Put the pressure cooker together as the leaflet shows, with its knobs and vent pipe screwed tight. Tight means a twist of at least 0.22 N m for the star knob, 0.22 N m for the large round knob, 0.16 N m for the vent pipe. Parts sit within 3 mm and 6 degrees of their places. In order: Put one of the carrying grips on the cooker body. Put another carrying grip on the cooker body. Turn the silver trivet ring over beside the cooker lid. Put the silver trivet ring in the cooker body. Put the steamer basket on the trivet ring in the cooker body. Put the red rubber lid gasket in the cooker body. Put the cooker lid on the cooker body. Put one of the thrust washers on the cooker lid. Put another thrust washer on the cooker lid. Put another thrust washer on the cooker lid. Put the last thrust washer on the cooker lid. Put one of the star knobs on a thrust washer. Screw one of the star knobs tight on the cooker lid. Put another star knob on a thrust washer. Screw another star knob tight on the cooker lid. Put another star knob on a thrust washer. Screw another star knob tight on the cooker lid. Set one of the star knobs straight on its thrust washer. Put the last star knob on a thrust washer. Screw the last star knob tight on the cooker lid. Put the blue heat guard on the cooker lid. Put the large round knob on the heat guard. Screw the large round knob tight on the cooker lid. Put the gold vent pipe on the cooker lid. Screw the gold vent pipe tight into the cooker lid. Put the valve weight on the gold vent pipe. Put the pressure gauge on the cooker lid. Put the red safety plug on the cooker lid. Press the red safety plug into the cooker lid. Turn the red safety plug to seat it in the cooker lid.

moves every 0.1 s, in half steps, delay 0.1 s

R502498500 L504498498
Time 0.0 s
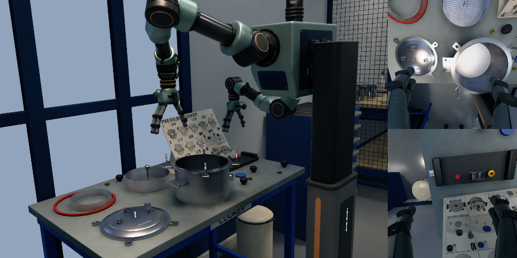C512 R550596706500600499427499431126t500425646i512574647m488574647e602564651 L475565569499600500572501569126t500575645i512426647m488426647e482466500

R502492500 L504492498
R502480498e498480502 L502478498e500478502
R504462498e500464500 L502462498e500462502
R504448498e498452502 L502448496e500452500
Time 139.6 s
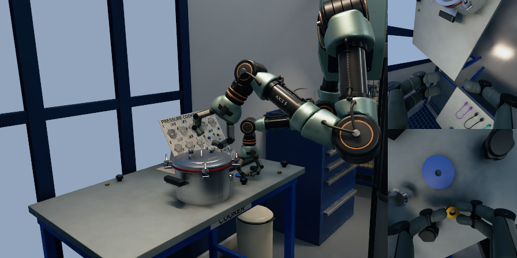C512 R557636622500600502597500525013t500483629i512513631m488513630e630561595 L508563497445581521576558471034t500526629i512475630m488475631e591551437

R496406498i500494497m500495498
R488398495
R478400494
R457406492
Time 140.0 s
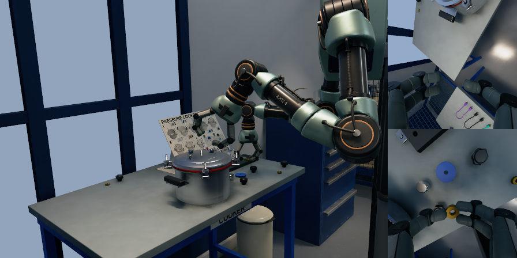C512 R555616621500600502597500525013t500483629i512513631m488513631e631561595 L508563497445581521576559471034t500526629i512475630m488475631e591551437

R437418490
R421432485
R411448482
R405458479
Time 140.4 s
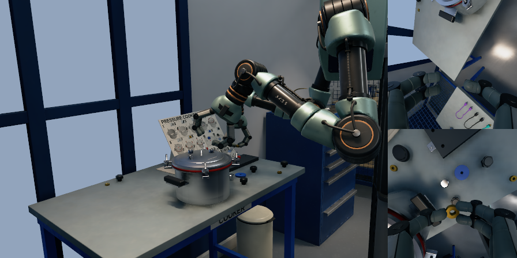C512 R541600619500600502597500525013t500483629i512513631m488513631e618559593 L508563497445581521576558471034t500526629i512475630m488475631e591551437

R405468479
R405472481
R411476482
R423478485
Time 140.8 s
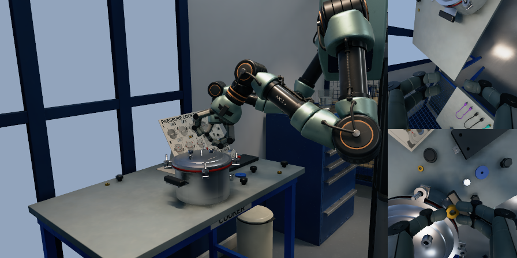C512 R521594615501600502597499525013t500483629i512513631m488513631e598551591 L508563497445581521576558471034t500526629i512475630m488475631e591551437

R437482486t500504499i500493496
R459492490
R476502494
R492504499
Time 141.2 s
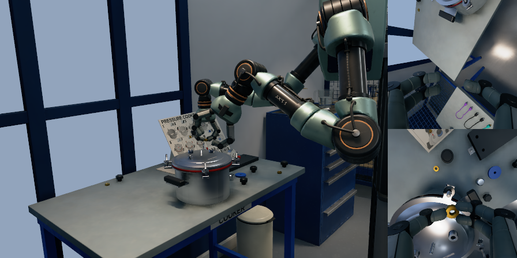C512 R508592612501600502597499525013t500483629i512513631m488513631e586542592 L508563497445581521576558471034t500526629i512475630m488475631e591551436

hold
hold
hold
hold
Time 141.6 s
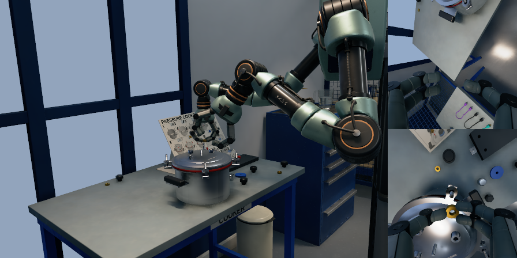C512 R508593612500600502597499525013t500483629i512513631m488513631e585542592 L508563497445581521576558471034t500526629i512475630m488475631e591551436

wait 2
R501504516498500496500
R496510528499500494500
R496514528499500494500
R499518514498500498500
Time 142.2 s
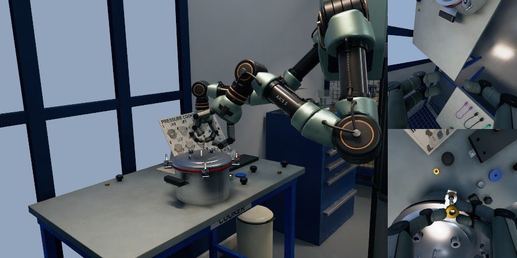C512 R507594615503600501597497525013t500483629i512513631m488513631e583540595 L508563497445581521576559471034t500526629i512475630m488475631e591551436

R501518506
R502516502
R502518502
R502518502
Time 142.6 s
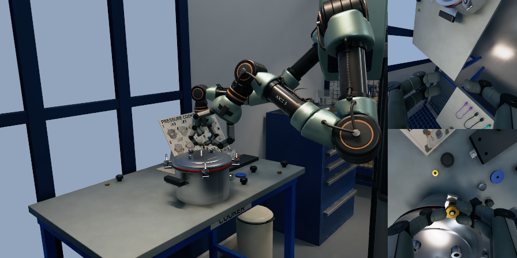C512 R506598617504600500597496525013t500483629i512513631m488513631e582538597 L508563497445581521576559471034t500526629i512475630m488475631e591551436

R502518502
R502516500
R502508500
hold
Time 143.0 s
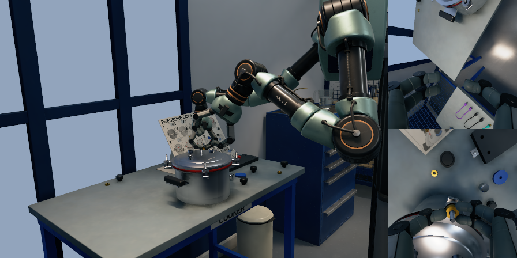C512 R506602617504600500597496525013t500483629i512513631m488513631e582538597 L508563497445581521576558471034t500526629i512475630m488475631e591551436

hold
Rt500503499i500495496m500497498
Rt500501500i500498499m500499500
Rt500499500i500501500m500501500
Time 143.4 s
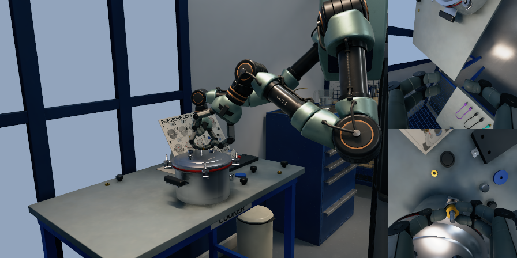C512 R506602617504600500597496525013t500483630i512513631m488513631e582538597 L508563497445581521576558471034t500526629i512475630m488475631e591551436

Rt500498500i500502500m500502500
Rt500497500i500504500m500504500
Rt500495500i500505500m500505500
Rt500497500i500506500m500506500
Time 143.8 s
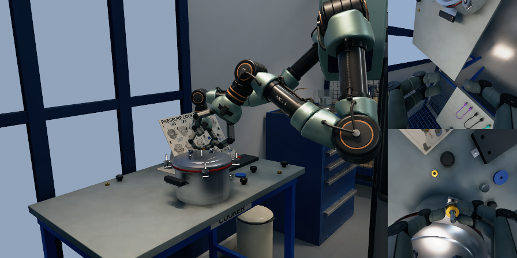C512 R506602617504600500597496525019t500480630i512516631m488516631e582538597 L508563497445581521576558471034t500526629i512475630m488475631e591551436

Rt500499500
hold
hold
hold
R502486500
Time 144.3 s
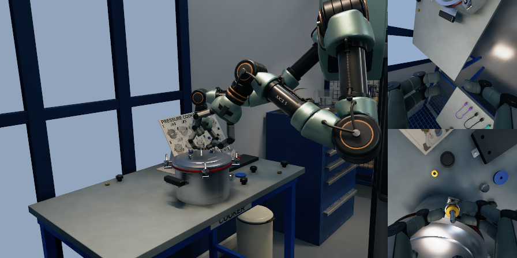C512 R506602617504600500597496525026t500478630i512521631m488521631e582538597 L508563497445581521576558471034t500526629i512475630m488475631e591551436

R504472500
R504454500
R512444503500498500500
R539440510500486500500
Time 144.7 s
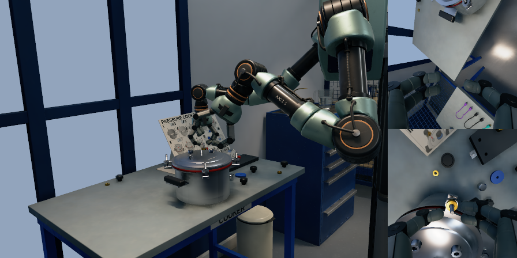C512 R506596617503600500597497525026t500478630i512521631m488521631e582538597 L508563497445581521576558471034t500526629i512475630m488475631e591551436

R571452518500474500500
R594486527498462500500
R604522531498452500500
R603546533498444500500
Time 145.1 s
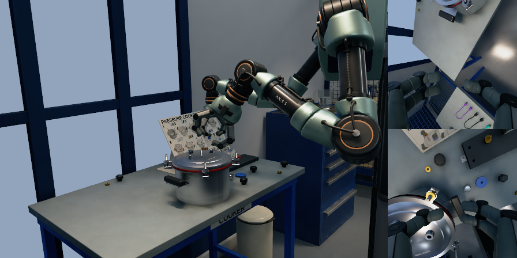C512 R521589621503600501589497545026t500478630i512521631m488521631e592546597 L508563497445581521576558471034t500526629i512475630m488475631e591551436

R601552533498436500500
R596550529498430502500
R598550527500428502500
R600550527500426502500
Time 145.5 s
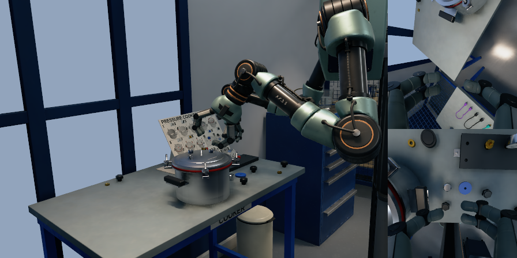C512 R542600627501600500559499581026t500478630i512521631m488521631e612556601 L508563497445581521576558471034t500526629i512475630m488475631e591551436

R602550527500424500500
R600550527498424502500
R598552527498428502500
R600550529500432502500
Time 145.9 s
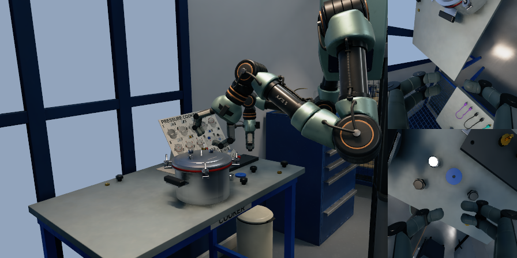C512 R563611633500600500508500600026t500478630i512521631m488521631e634559607 L508563497445581521576558471034t500526629i512475630m488475631e591551436

R598546529500436502500
R598544527500442500500
R594544523500452500500
R583540519500466502500
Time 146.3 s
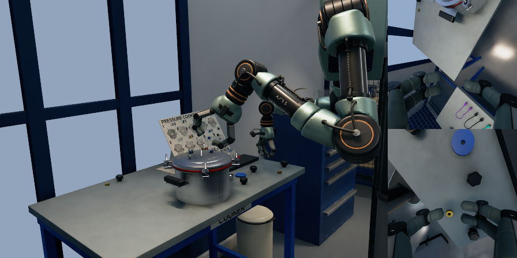C512 R584621639499600500465500593026t500478630i512521631m488521631e656554616 L508563497445581521576558471034t500526629i512475630m488475631e591551437

R567534518500476502500
R543528514500488500500
R524524506500496500500
R508514503
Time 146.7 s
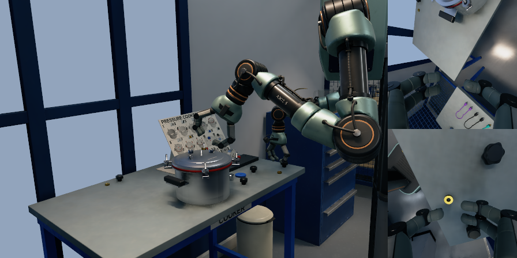C512 R596628643498600499451500587026t500478630i512521631m488521631e668548621 L508562497445581521576559471034t500526629i512475630m488475631e591551437

hold
hold
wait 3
R500498498
R500498496
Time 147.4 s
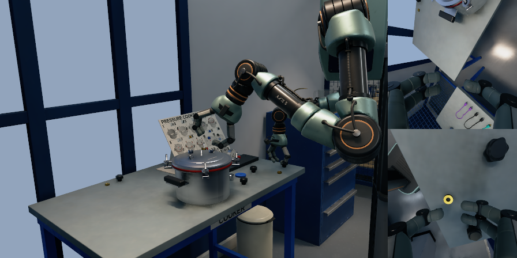C512 R597630643498600500451500587026t500478630i512521631m488521631e668548620 L508562497445581521576558471034t500526629i512475630m488475631e591551437

hold
hold
hold
R503514492
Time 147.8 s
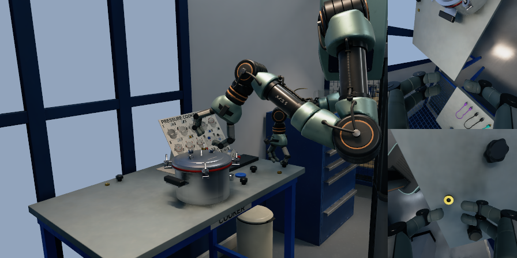C512 R596630643498600500451499587026t500478630i512521631m488521631e668548620 L508563497445581521576558471034t500526629i512475630m488475631e591551437

R503530486
R503544486500498500500
R505546492
R503538494502500500500
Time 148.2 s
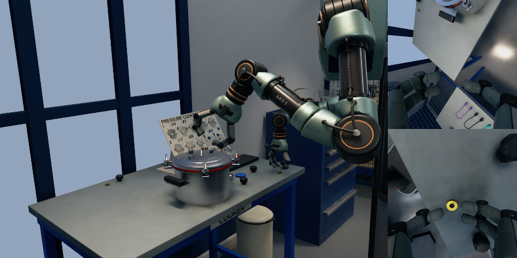C512 R597637641498600499450500587026t500478630i512521631m488521631e666551616 L508563497445581521576558471034t500526629i512475630m488475631e591551437

R502528496
R502514498
hold
Ri500499500
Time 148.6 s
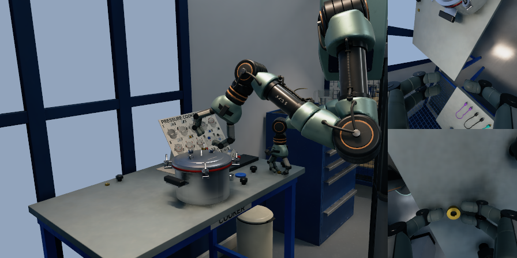C512 R597642640498600500451499587026t500478630i512521631m488521631e664553613 L508563497445581521576558471034t500526629i512475630m488475631e591551437

hold
Rt500506500i500495500m500495500
Ri500495500
Ri500495500m500495500
Rt500503500i500495500m500495500
Rt500498500i500495500m500499500
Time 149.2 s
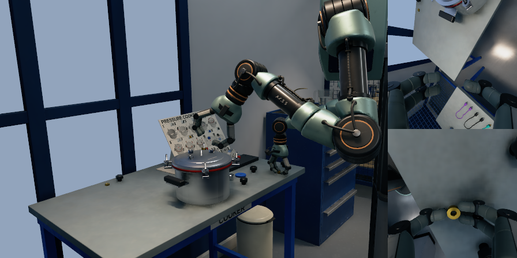C512 R597642640498600500451499587016t500483630i512516631m488517631e664553613 L508563497445581521576558471034t500526629i512475630m488475631e591551437

Ri500497500
R502500500t500501499i500499499m500498499
Rt500504497i500499498m500496498
Rt500503498i500500499m500498499
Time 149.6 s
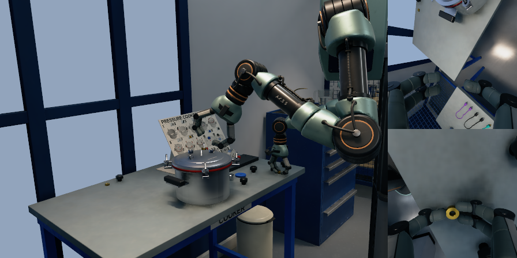C512 R597642640498600500451499587015t500482630i512513631m488515631e664553613 L508563497445581521576558471034t500526629i512475630m488475631e591551437

Rt500503499m500498499
Ri500499499
Rt500503499i500498499m500496498
hold
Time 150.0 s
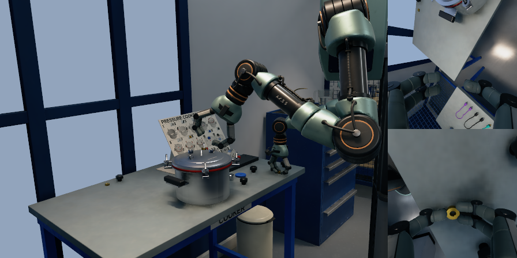C512 R597642640498600500451499587014t500483629i512513630m488515631e664553613 L508563497445581521576558471034t500526629i512475630m488475631e591551437

Rt500504499
hold
R500496500i500497499
R502488498
R502474496m500495498
R501458494500504500500
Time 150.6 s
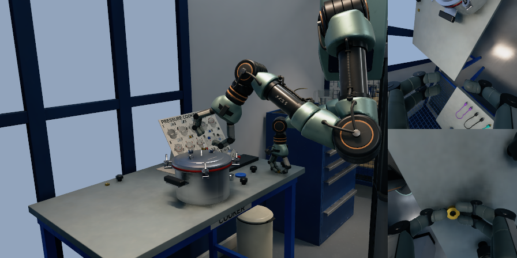C512 R597640640498600500451499587013t500484629i512513630m488515631e665552613 L508563497445581521576558471034t500526629i512475630m488475631e591551437

R499442490500510500500t500504498
R498420482500528500500
R496406476498550500500
R495398471498566500500m500494497
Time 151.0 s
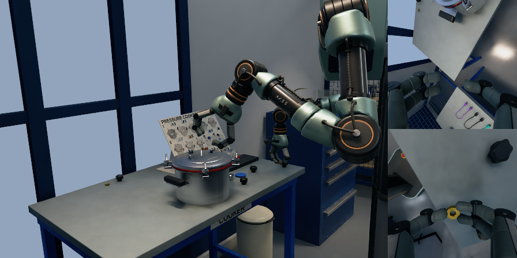C512 R596627637498600501463499593013t500484629i512513630m488515631e669549616 L508563497445581521576558471034t500526629i512475630m488475631e591551437

R493394467500576500500
R493396467500578498500
R493404469498572498500
R492418473498554500500
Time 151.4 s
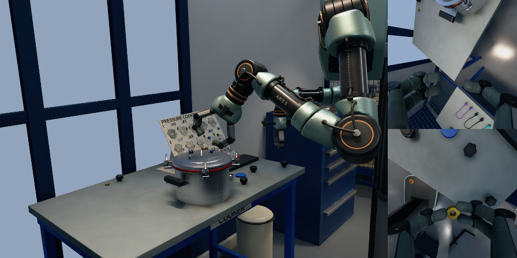C512 R594605630499600501516499599013t500484629i512513630m488515631e673544623 L508562497445581521576559471034t500526629i512475630m488475631e591551437

R494430477500536500500
R498446482500520500500
R501464488
R503480492
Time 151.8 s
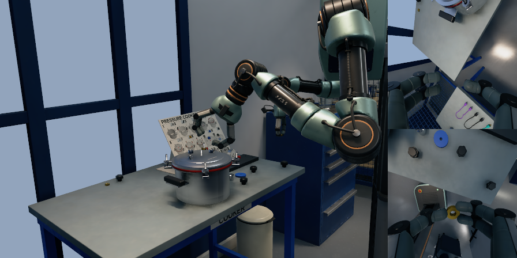C512 R593592626499600502538499592013t500484629i512513630m488515631e672541629 L508563497445581521576558471034t500526629i512475630m488475631e591551437

hold
hold
R502500500500502500500
hold
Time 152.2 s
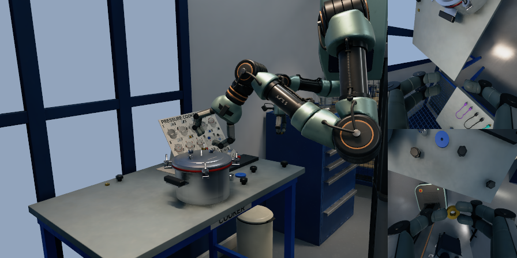C512 R593590625499600501538499592013t500484629i512513630m488515631e671540630 L508563497445581521576558471034t500526629i512475630m488475631e591551437

R502500500500500500500
B500501500
B503507503
B508518507
B514531511
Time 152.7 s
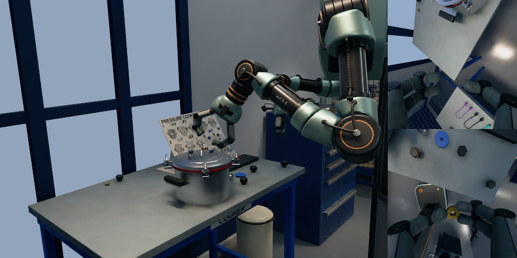C512 R593591625499600501538499592013t500484629i512513630m488515631e671540629 L508562497445581520576559472034t500526629i512475630m488475631e590551436

B518542515
B522550518
B524557520
R498498496 B525558521
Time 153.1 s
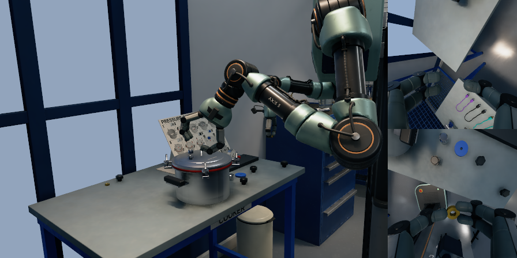C512 R576590610499600501535499594013t500484629i512513630m488515631e654541617 L497562479444581518577559475034t500526629i512475630m488475631e582550420

B524557521
B522552519
B519546517
B515536514
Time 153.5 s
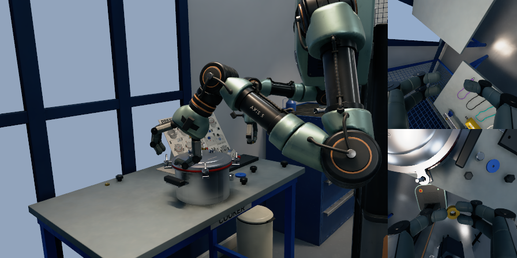C512 R553590587499600501529499596013t500484629i512513630m488515631e631540600 L481563450444581515579558480034t500526629i512475630m488475631e571551399

B511526510
B506512504
hold
hold
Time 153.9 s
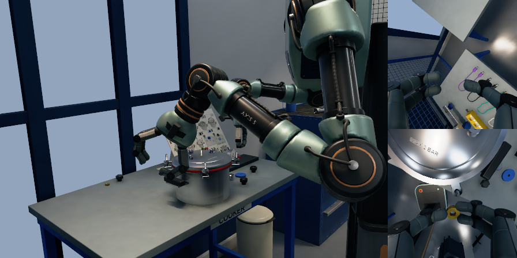C512 R542590574499600502526498597013t500484629i512513630m488515631e620540591 L475563436443581514579558482034t500526629i512475630m488475631e566551388

Rm500493496
hold
hold
hold
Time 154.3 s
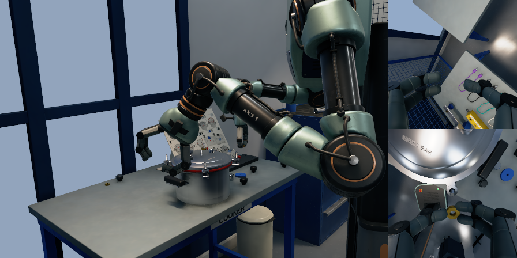C512 R544591577499600501526500597013t500484629i512513630m488515631e620540591 L476562439443581513579559481034t500526629i512475630m488475631e566551389

hold
hold
hold
hold
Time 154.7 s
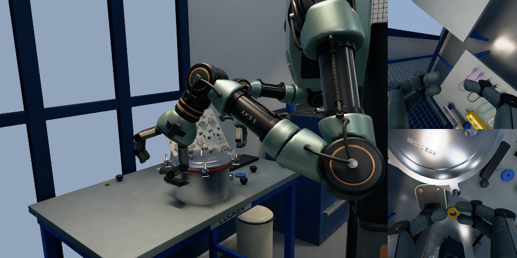C512 R543590576499600501526499597013t500484629i512513630m488515631e620540591 L475563437443581513579558482034t500526629i512475630m488475631e566551389

R504506496
R507512495
hold
hold
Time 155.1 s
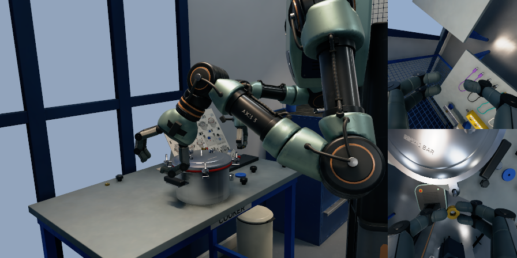C512 R544592576499600501526499596013t500484629i512513630m488515631e621541589 L476562438443581513579558482034t500526629i512475630m488475631e566551389

hold
R502500500
hold
R502498498
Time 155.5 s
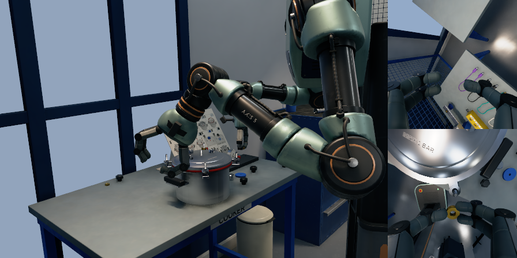C512 R544592576499600501526499597013t500484629i512513630m488515631e621541589 L476562438443581513579558482034t500526629i512475630m488475631e566551389

R500498500
R485506507500500498500
R473512514
R475518510500500498500
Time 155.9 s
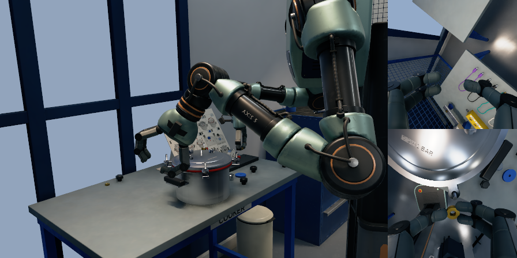C512 R542593577500600501526499597013t500484629i512513630m488515631e620543588 L476562438443581513579559482034t500526629i512475630m488475631e566551389

R485522507
R494520503
R498518504502500500500
R500518500t500503499
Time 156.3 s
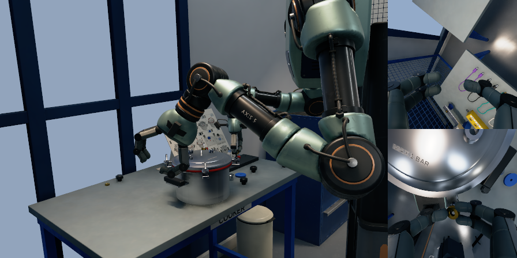C512 R539597578501600501526499597010t500484629i512512630m488512628e616548583 L476563438443581513579558482034t500526629i512475630m488475631e566551389

R500524502t500503500i500498500
R500530502t500504499i500497499m500497501
R500534502i500497500
R500534502
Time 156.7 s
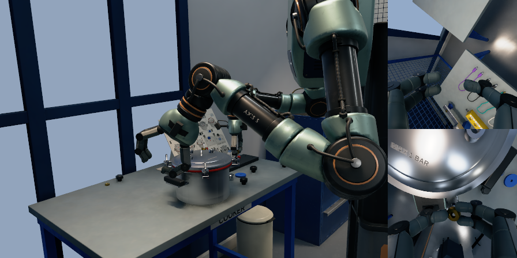C512 R539599578500600502526498597012t500485626i512513630m488515629e616549581 L476562437443581513579559482034t500526629i512475630m488475631e566551389

R500518504
Rt500502500i500497499m500497499
Ri500498500m500498500
Rt500500501i500499501m500499501
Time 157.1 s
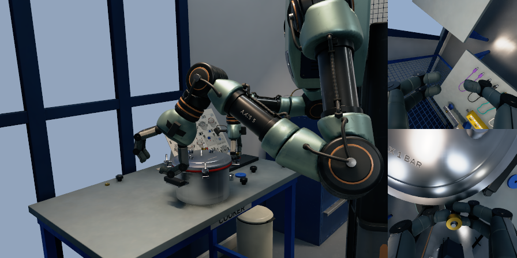C512 R538603579501600502526498597003t500488627i512508629m488509629e616550578 L475563438443581513579558482034t500526629i512475630m488475631e566551389

hold
R502498500t500500501
R502498500i500499500m500499500
Rt500502502i500498501m500498501
